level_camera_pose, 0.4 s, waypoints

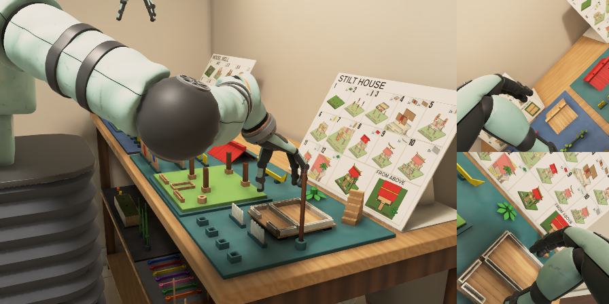R 100 294 789, 0 100 0, 92 0 40, 68, tips 13 0 105, 18 78 106, 4 82 105. L -270 -22 1324, 0 100 0, -91 0 -41, 81, tips 13 10 103, 18 -89 104, 3 -90 105. Base. Camera 388, 0 28 96, 100 0 0
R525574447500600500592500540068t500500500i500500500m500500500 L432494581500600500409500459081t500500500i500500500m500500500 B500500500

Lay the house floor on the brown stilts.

R527581446500600500592500540032t500519500i500484500m500480500
